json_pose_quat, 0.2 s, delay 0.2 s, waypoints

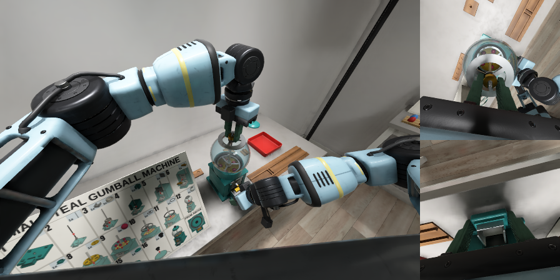R 370 -148 20, 37 20 -91, -46 89 0, 64. L 450 -105 286, 0 0 -100, -77 -64 0, 24. Base. Camera 113 -6 577, 74 -6 -67, -8 -100 0
{"right": {"position": [0.370, -0.148, 0.020], "rotation": [0.210, -0.233, 0.948, 0.054], "gripper": 0.064}, "left": {"position": [0.450, -0.105, 0.286], "rotation": [0.000, 0.906, -0.424, 0.002], "gripper": 0.024}, "base": [0.000, 0.000, 0.000]}

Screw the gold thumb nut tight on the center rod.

{"right": {"position": [0.371, -0.149, 0.019], "rotation": [0.207, -0.228, 0.950, 0.051], "gripper": 0.052}, "left": {"rotation": [0.000, 0.906, -0.423, 0.001], "gripper": 0.036}}
